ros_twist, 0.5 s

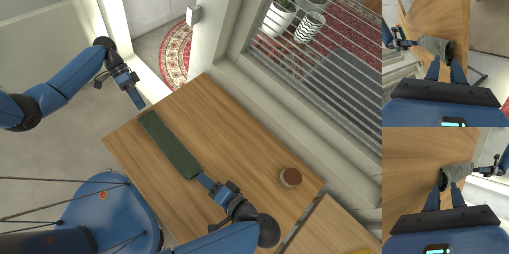R 447 -177 50, 0 82 -57, -31 54 78, 29. L 447 177 52, 0 -82 -58, 31 55 -78, 28. Base. Camera 293 -200 679, 35 27 -90, 76 -65 9

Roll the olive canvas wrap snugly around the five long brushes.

right_twist: {linear: {x: 0.001, y: 0.013, z: -0.005}, angular: {x: 0.06, y: 0.48, z: -0.32}}
right_gripper: {position: 0.024}
left_twist: {linear: {x: -0.001, y: -0.016, z: -0.007}, angular: {x: -0.07, y: 0.48, z: 0.33}}
left_gripper: {position: 0.024}
cmd_vel: {linear: {x: 0.000, y: 0.000}, angular: {z: 0.000}}
